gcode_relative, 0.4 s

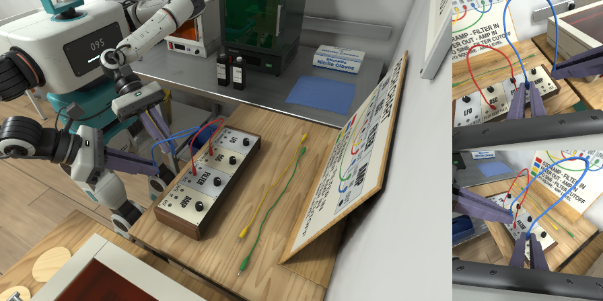R 491 -219 180, 51 58 -64, 75 -66 0, 10. L 484 -134 177, 73 -22 -64, -30 -95 -1, 10. Base. Camera 884 -512 657, -38 62 -69, 87 48 -4

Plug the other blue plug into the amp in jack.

T1 G91 G1 X12.5 Y6.2 Z-43.6 A0.0 B0.0 C0.6 S0.2
T2 G91 G1 X9.6 Y1.3 Z-43.6 A0.0 B0.0 C3.6 S0.0
